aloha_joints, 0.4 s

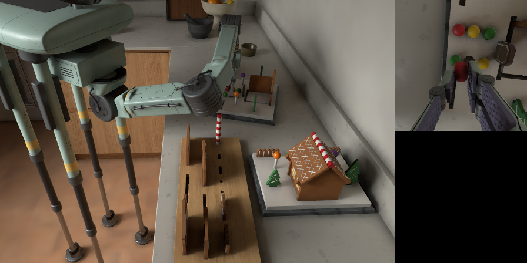R joints -1 105 -71 104 -70 102 -3, 482 385 87, -1 4 -100, 92 39 0, 18. Torso joints 618. Base. Camera 977 -648 682, -43 69 -59, 85 53 0
[-0.018, 1.832, -1.233, 1.808, -1.230, 1.788, -0.060, 0.15, 0.618, 0.000, 0.000, 0.000]

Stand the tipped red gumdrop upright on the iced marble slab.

[-0.079, 1.914, -1.300, 1.820, -1.290, 1.891, -0.585, 0.12, 0.619, 0.000, 0.000, 0.000]
